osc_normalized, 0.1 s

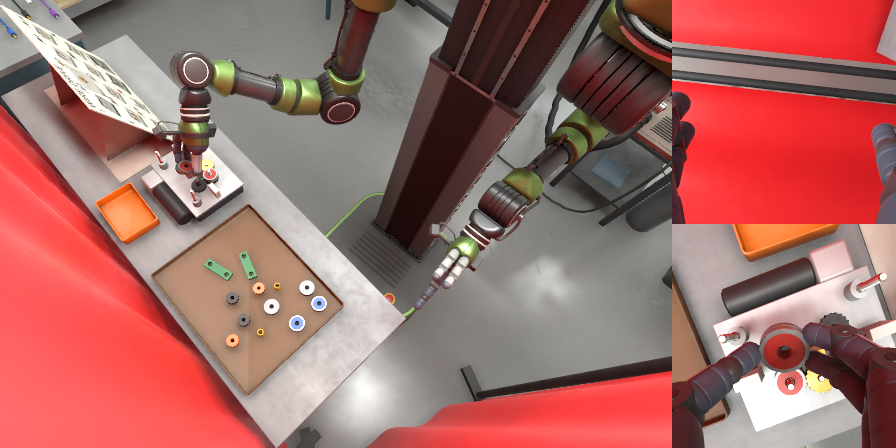R 477 -402 991, 34 -17 -92, -36 -93 4, 29, tips 0 -25 145, 12 22 147, -12 22 147. L 359 215 1071, 100 0 7, 7 0 -100, 126, tips 0 75 145, 12 -74 147, -12 -74 147. Base. Camera 694 193 1857, -36 -24 -90, -67 74 7

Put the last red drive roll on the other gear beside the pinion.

[-0.056, -0.070, -0.006, 0.102, 0.097, -0.245, 0.77, 0.000, 0.000, 0.000, 0.000, 0.000, 0.000, 0.000, 0.000, 0.000, 0.000, 0.000, 0.000, 0.000, 0.000, 0.000, -1.00, 0.000, 0.000, 0.000, 0.000, 0.000, 0.000, 0.000, 0.000, 0.000, 0.000, 0.000, 0.000]
